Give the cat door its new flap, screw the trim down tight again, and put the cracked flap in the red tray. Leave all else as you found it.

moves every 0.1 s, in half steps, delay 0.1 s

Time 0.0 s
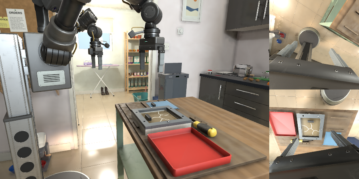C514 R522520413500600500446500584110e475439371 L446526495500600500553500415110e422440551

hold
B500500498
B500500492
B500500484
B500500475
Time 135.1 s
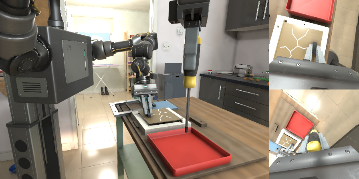C514 R533509327500600500462500407032e470437316 L520565404514587452404500472013e527485494

L510480458
L517494429e497494435
L521500406e494500416
L523502392e490506405
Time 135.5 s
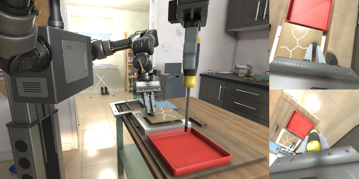C514 R533509327500600500462500407032e470437316 L522561394514587452404500472013e526482486

L525500388e485510403
L526500389e478512398
L526502391499502497500e472510402
L524502394
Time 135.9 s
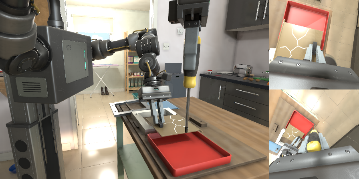C514 R533509327500600500462500407032e470437316 L527562371513587453404499472013e523484466

L522500403
L517500429
L511500457
L505498480
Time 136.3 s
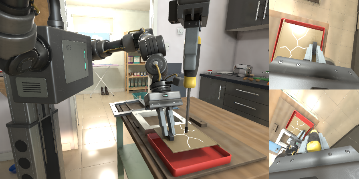C514 R532509326500600500462500407032e470437316 L531562354513587452404500473013e517487448

L502498495
hold
L500500500
hold
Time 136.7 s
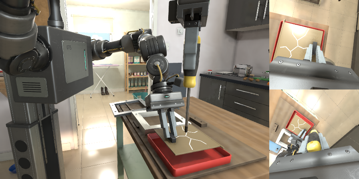C514 R533509327500600500462500407032e470437316 L532562352514587452404500473013e515487445

hold
hold
L499516502
L500532500
L500542500
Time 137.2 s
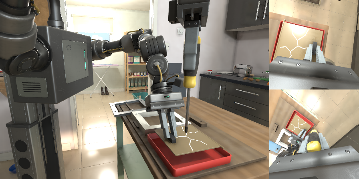C514 R532509327500600500462500407032e470437316 L532563352514587452404500473013e515488445

L500540500
L499532502
L499524502500500500520
L499512502
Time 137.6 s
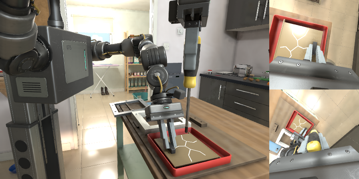C514 R533509327500600500462500407032e470437316 L532571352514587452404500473013e516494444

hold
hold
hold
hold
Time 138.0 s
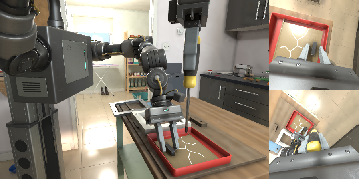C514 R532509327500600500462500407032e470437316 L532573352514587452404500473033e516495444

L498486504e501482507
L498468510
L495442520
L495424531
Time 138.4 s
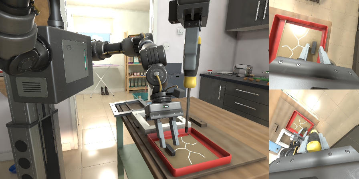C514 R533509327500600500462500407032e470437316 L532569353514587452404500473033e516492445

L496430557505502502500
L498448587510502502500e518444566
L500476616515502505500e523454581
L503492638519500506500e524464592
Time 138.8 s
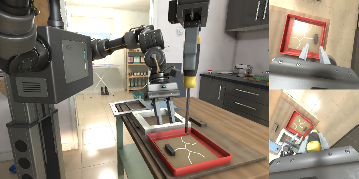C514 R532509327500600500462500407032e470437316 L531556366513589456404501473033e519482455

L503504648522500505500e520472595
L503506653522502505500e515474597
L502506650522502505500e510476595
L503504653523502506500e505478595
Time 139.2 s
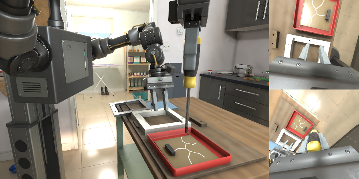C514 R533509327500600500462500407032e470437316 L531557396509594468403501474033e523475475

L502504650523502506500e500478592
L504504651523502508500e495480592
L502504650523502508500e490482590
L502504650523500506500e486484588
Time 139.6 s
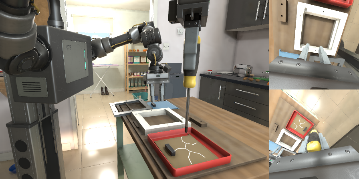C514 R532509327500600500462500407032e470437316 L532557426505598482403501475033e523471494

L502504646522500505500e483486585
L502502635519502506500e480488577
L501502604515502505500
L502502569512500503500
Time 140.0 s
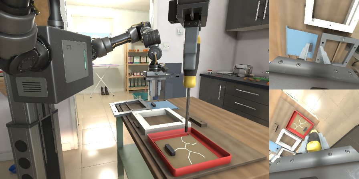C514 R532509327500600500462500407032e470437316 L532558454501600496403500476033e520468512

L500500533
L500500513
hold
hold
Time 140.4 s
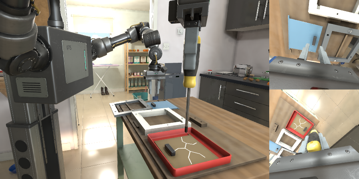C514 R533509327500600500462500407032e470437316 L532558461500600499403500476033e518467517

hold
L499520502
L499540502
L497556503502500501500
L498558504
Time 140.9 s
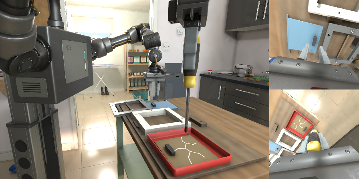C514 R532509327500600500462500407032e470437316 L532562461500600500403500476033e519470517

L498554504
L499544502
L498530499
L498518499
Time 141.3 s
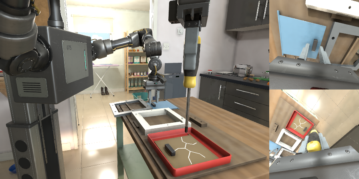C514 R533509327500600500462500407032e470437316 L532572462500600500403500476033e522478516

L500508500
hold
hold
hold
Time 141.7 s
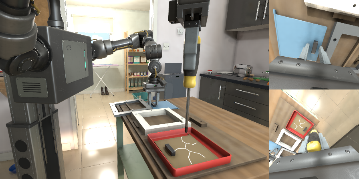C514 R532509327500600500462500407032e470437316 L532575461500600500403500476033e523480516

L497500501500498500467
hold
L500500500
hold
hold
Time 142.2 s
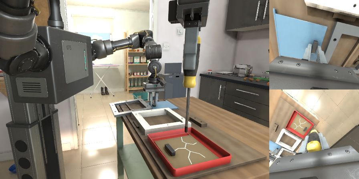C514 R532509327500600500462500407032e470437316 L532575461500600500403500475014e523480516

hold
L500494500e498488499
L500484500
L498466499
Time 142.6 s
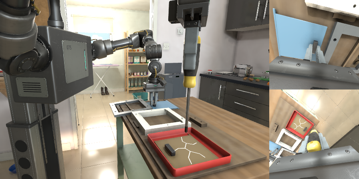C514 R533509327500600500462500407032e470437316 L532574461500600500403500475013e522479515

L498446499
L499436497
L497444492
L494464471
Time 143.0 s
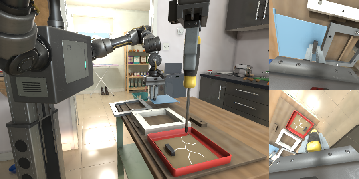C514 R532509327500600500462500407032e470437316 L532564461500600500403500475013e520473516

L487484441
L481496412500498500500e514492416
L476502393e513494398
L473502380
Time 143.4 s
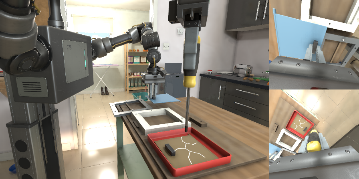C514 R533509327500600500462500407032e470437316 L529561448500600500403500474013e521469507

L471502379500498500500
L471502379
L471502379498496499500
L475502392e484506396
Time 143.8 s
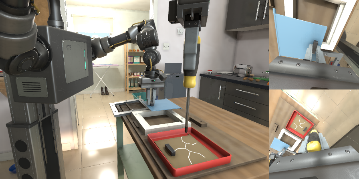C514 R533509327500600500462500407032e470437316 L523562423499600501404500473013e523470483

L478504409e481504412
L485508436
L491518467
L498520490
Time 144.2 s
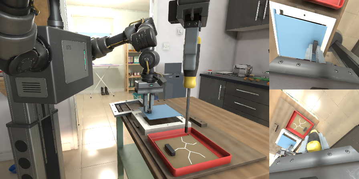C514 R532509326500600500462500407032e470437316 L519563406500600500404500472013e520472464

L500518500
L500512500
hold
L500500500501498498500
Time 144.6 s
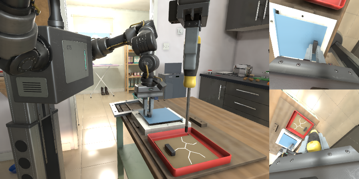C514 R533509327500600500462500407032e470437316 L519567405500600500404500472013e520475463

hold
hold
hold
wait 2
L499504502
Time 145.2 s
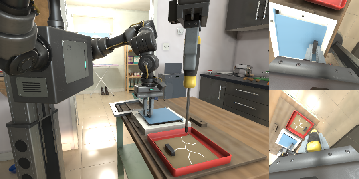C514 R533509327500600500462500407032e470437316 L519567405500600500404500471013e520475462

L500508504
L499510506498500499500
L500510504
L499510502
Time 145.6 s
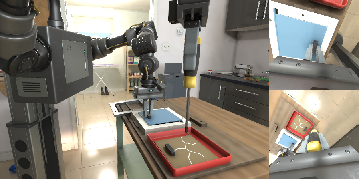C514 R533509327500600500462500407032e470437316 L519568406500600500404500471013e520476463

L500512500
L498510499
L500506500
L500502500
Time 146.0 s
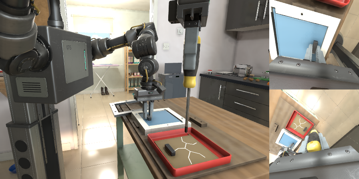C514 R532509327500600500462500407032e470437316 L519570406500600500404500471013e521478463

hold
hold
L500502500498500499514
L500502500498500499509
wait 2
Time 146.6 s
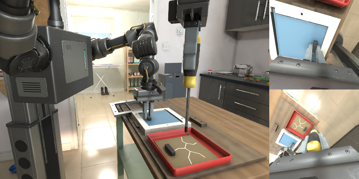C514 R532509327500600500462500407032e470437316 L519571406500600500404500471016e521478463

hold
hold
L500490500
L500476500
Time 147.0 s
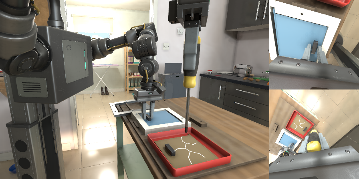C514 R532509327500600500462500407032e470437316 L519571406500600499404500471022e521478463

L499460506
L499446517
L500448539501500498520e496456538
L499468570e504464563
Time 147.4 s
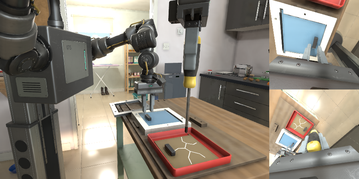C514 R533509327500600500462500407032e470437316 L519562408501600499404500471022e520473466

L499486598503500497500
L502494617503500497500
L500496625502500496500
L499496627502500496500e498486616
